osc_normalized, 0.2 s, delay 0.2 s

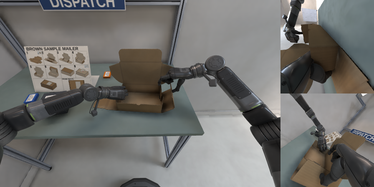R 514 -140 135, 6 44 -90, 13 89 44, 47, tips 15 3 119, 15 86 119, 6 44 74, -10 40 66, -21 39 59. L 574 99 21, 73 -14 -67, 17 98 -2, 0, tips 16 -34 123, 21 -46 124, 5 -47 123, -12 -47 121, -28 -49 109. Base. Head -1 42. Camera 92 -2 507, 72 -1 -70, -1 -100 0

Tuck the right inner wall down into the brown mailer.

[0.018, 0.151, 0.013, 0.000, 0.000, 0.000, -0.12, -0.021, -0.020, 0.008, 0.005, 0.052, 0.014, 0.000, 0.000, 0.000, 0.000, 0.000, 0.000, 0.000, 0.000, 0.000, 0.000, 0.000, 0.000, 0.000, 0.000, 0.000, 1.00, 0.000, 0.000, 0.000, 0.000, 0.000, 0.000, 0.000, 0.000, 0.000, 0.000, 0.000, 0.000, 0.000, 0.000, 0.000, 0.000, 0.000, 0.000, 0.000, 0.000]
